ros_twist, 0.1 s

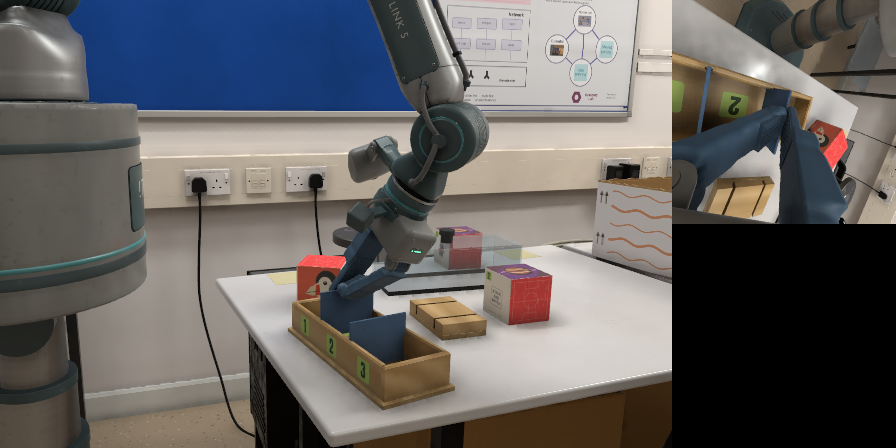R 422 -210 81, -36 43 -83, -12 86 50, 0. Camera 184 -911 318, 30 93 -20, 95 -31 0

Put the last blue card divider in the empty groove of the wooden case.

twist: {linear: {x: -0.008, y: 0.003, z: -0.019}, angular: {x: 0.00, y: 0.00, z: 0.00}}
gripper: {position: 0.000}
